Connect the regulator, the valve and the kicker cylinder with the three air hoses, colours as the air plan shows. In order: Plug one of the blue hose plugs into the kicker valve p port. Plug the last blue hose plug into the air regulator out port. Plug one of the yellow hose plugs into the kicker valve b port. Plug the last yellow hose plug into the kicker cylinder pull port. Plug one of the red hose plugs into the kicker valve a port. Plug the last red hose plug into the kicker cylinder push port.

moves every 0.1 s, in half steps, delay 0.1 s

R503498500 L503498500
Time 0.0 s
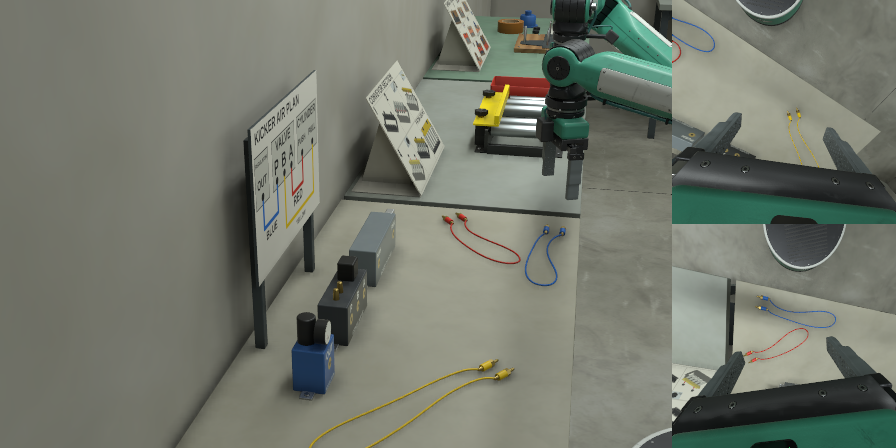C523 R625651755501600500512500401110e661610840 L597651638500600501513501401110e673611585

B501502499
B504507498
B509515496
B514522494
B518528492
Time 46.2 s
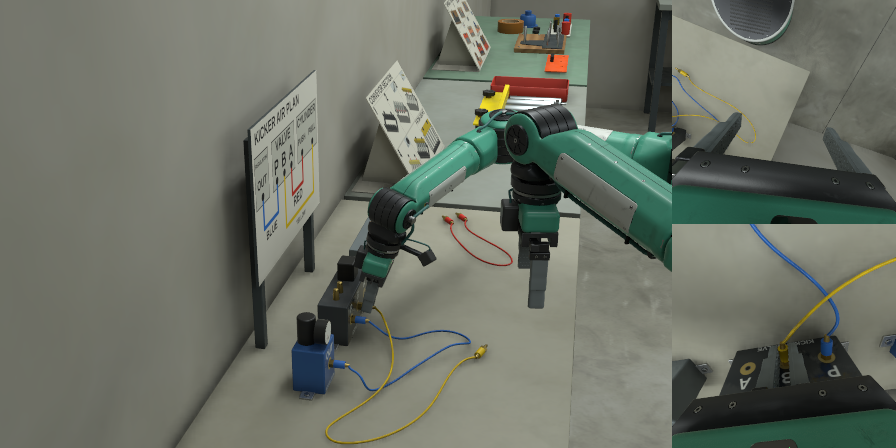C523 R513726663479598506475501403012e587657727 L566651541500600501493501400110e616619467

hold
hold
hold
hold
R493496501
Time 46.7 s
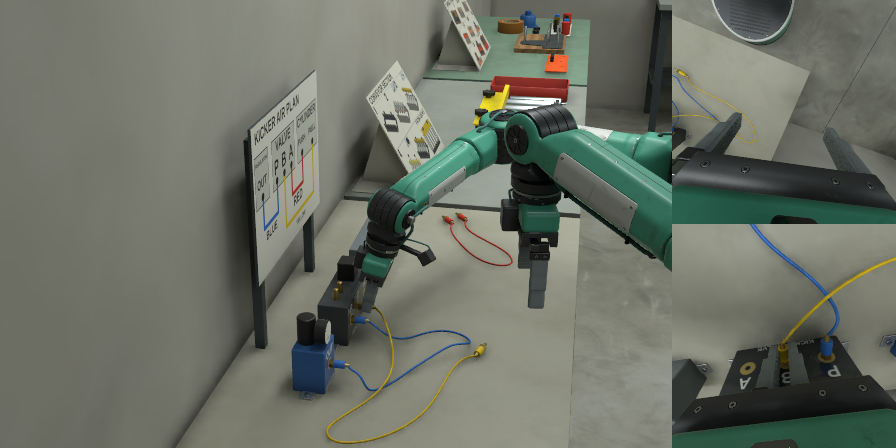C523 R513726663479598506475501403012e587657727 L566651541500600501493501400110e616619467

R500496500
R504496499
R507496499
R508496497
hold
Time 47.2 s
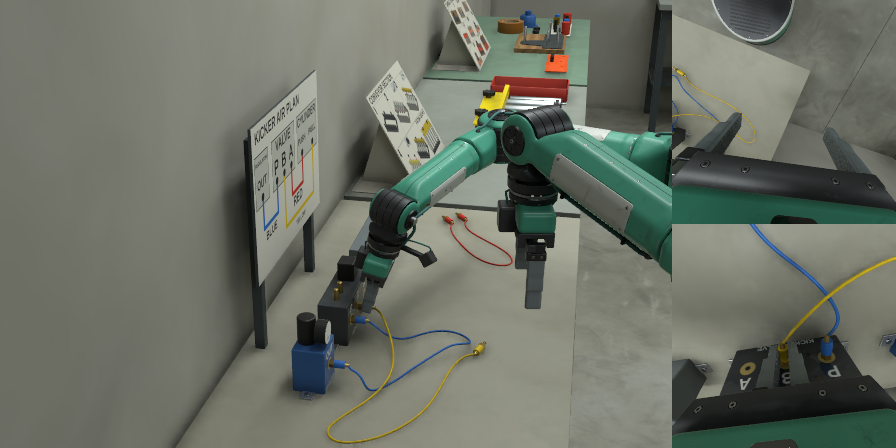C523 R513726663477597506475500403012e588657728 L565651541500600501493501400110e616619467

hold
hold
hold
hold
hold
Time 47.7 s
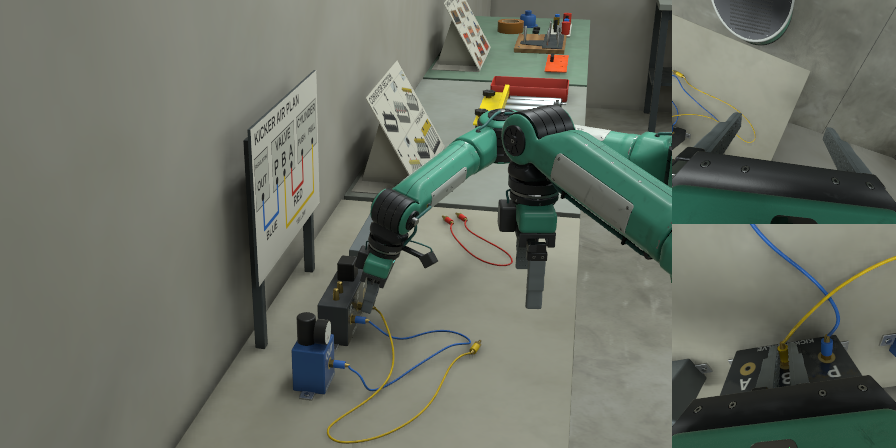C523 R513726663477597506475500403012e588657729 L565651541500600501493501400110e617619467

hold
hold
hold
hold
hold
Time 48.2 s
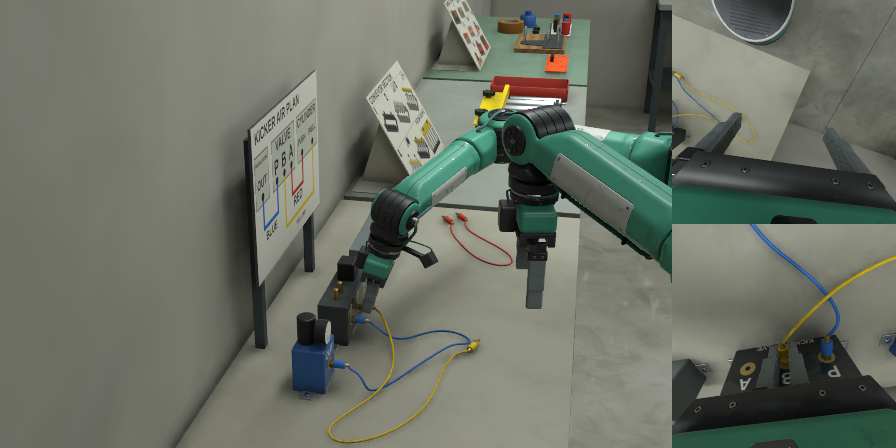C523 R513726663477597506475500403012e588657729 L565651541500600501493501400110e617619467

hold
hold
hold
hold
hold
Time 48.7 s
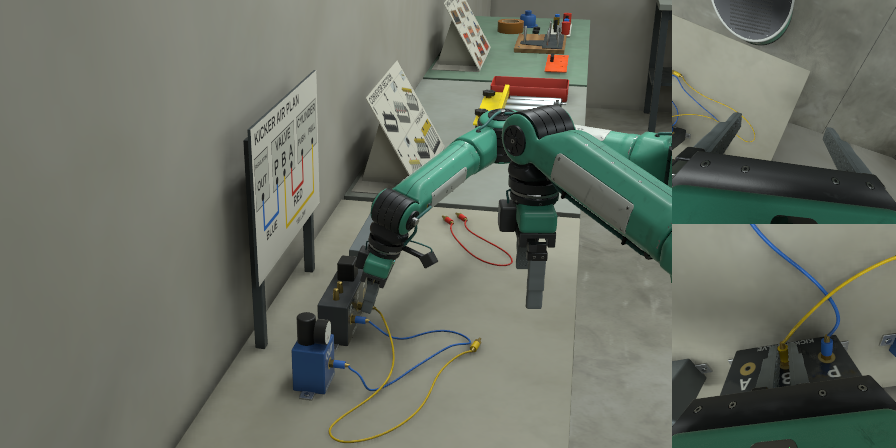C523 R513726663476597506475500403012e588657729 L565651541500600501493501400110e617619467

hold
hold
hold
hold
hold
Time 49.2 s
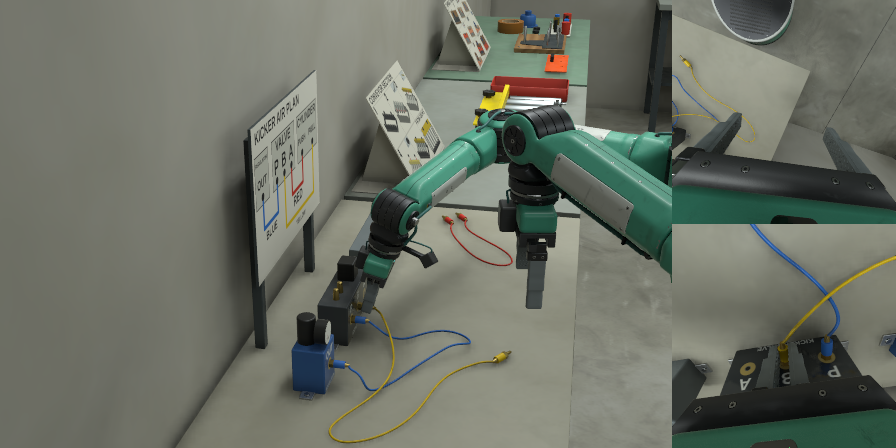C523 R513726663476597506475500403012e588657729 L565651541500600501493501400110e617619467

hold
hold
hold
hold
hold
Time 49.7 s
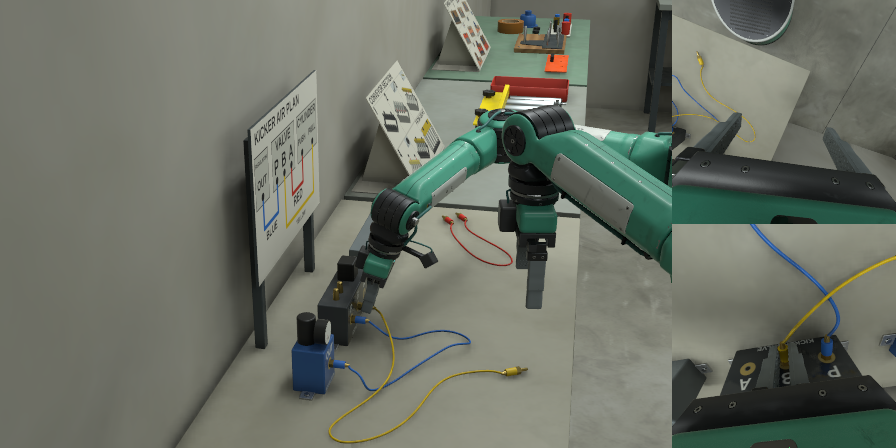C523 R513726663476597506475500403012e588657729 L565651541500600501493501400110e617619467

hold
hold
hold
hold
hold
